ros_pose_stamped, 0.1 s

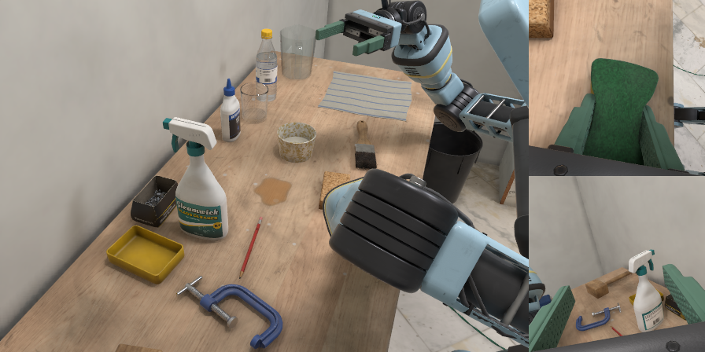R 538 -215 1234, 48 88 0, 88 -48 0, 90. L 385 -42 903, -6 -61 -79, -100 9 1, 42. Camera 354 660 1594, 28 -73 -62, -93 -37 0
right_pose: {position: {x: 0.5380, y: -0.2151, z: 1.2344}, orientation: {x: -0.608, y: -0.359, z: -0.608, w: 0.361}}
right_gripper: {position: 0.0896}
left_pose: {position: {x: 0.3847, y: -0.0425, z: 0.9027}, orientation: {x: 0.638, y: -0.699, z: 0.215, w: 0.241}}
left_gripper: {position: 0.0419}

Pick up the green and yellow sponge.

left_pose: {position: {x: 0.3847, y: -0.0424, z: 0.9017}, orientation: {x: 0.638, y: -0.699, z: 0.214, w: 0.241}}
left_gripper: {position: 0.0399}
